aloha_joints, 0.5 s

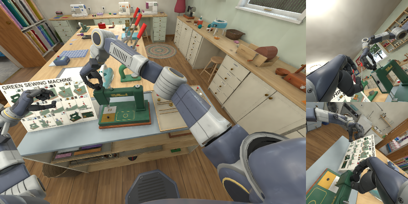R joints -19 93 -61 26 88 -76 -40, 571 197 273, 0 0 -100, 12 99 0, 23, tips 15 24 125, 23 61 126, 6 63 126, -10 40 66, -21 39 59. L joints 63 48 -30 59 126 -93 -76, 515 365 272, 46 -79 -41, -23 34 -91, 12, tips 17 -28 106, 17 -66 108, 6 -43 74, -10 -40 66, -21 -39 59. Torso joints 650. Base. Head -11 50. Camera 110 -12 627, 63 -13 -77, -20 -98 0
[1.097, 0.839, -0.522, 1.024, 2.202, -1.624, -1.329, 0.12, 0.017, -0.028, 0.106, 0.017, -0.066, 0.108, 0.006, -0.043, 0.074, -0.010, -0.040, 0.066, -0.021, -0.039, 0.059, -0.335, 1.622, -1.061, 0.458, 1.536, -1.332, -0.697, 0.24, 0.015, 0.024, 0.125, 0.023, 0.061, 0.126, 0.006, 0.063, 0.126, -0.010, 0.040, 0.066, -0.021, 0.039, 0.059, 0.650, 0.000, 0.000, 0.000, -0.200, 0.869]

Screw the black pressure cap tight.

[1.097, 0.840, -0.522, 1.023, 2.202, -1.625, -1.329, 0.12, 0.017, -0.028, 0.106, 0.017, -0.066, 0.108, 0.006, -0.044, 0.073, -0.010, -0.040, 0.066, -0.021, -0.039, 0.059, -0.335, 1.622, -1.061, 0.458, 1.536, -1.332, -0.696, 0.04, 0.018, 0.056, 0.114, 0.022, 0.046, 0.120, 0.005, 0.049, 0.119, -0.010, 0.040, 0.061, -0.020, 0.039, 0.056, 0.650, 0.000, 0.000, 0.000, -0.199, 0.869]
